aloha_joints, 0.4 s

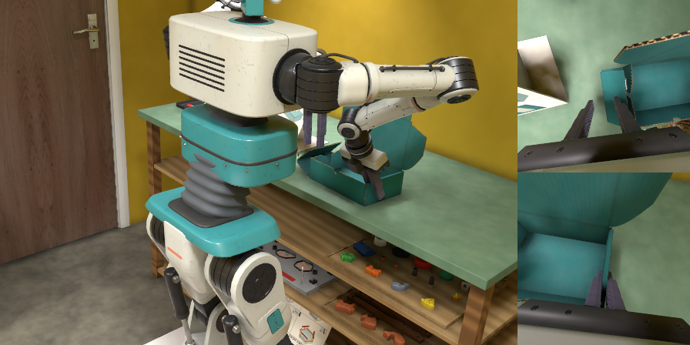R joints 92 26 -128 120 40 -69 116, 445 -123 27, 50 -5 -87, -5 -100 2, 9. L joints 101 34 -121 94 101 -62 51, 484 169 77, 0 -7 -100, -6 -100 7, 47. Torso joints 376. Base. Camera -787 -1018 722, 61 69 -40, 76 -65 4
[1.757, 0.593, -2.109, 1.633, 1.760, -1.081, 0.887, 0.37, 1.601, 0.447, -2.226, 2.087, 0.697, -1.204, 2.026, 0.07, 0.376, 0.000, 0.000, 0.000]

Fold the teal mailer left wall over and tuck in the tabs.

[1.775, 0.443, -2.087, 1.603, 1.798, -1.089, 0.995, 0.40, 1.609, 0.436, -2.224, 2.088, 0.710, -1.217, 2.020, 0.05, 0.373, 0.000, 0.000, 0.000]
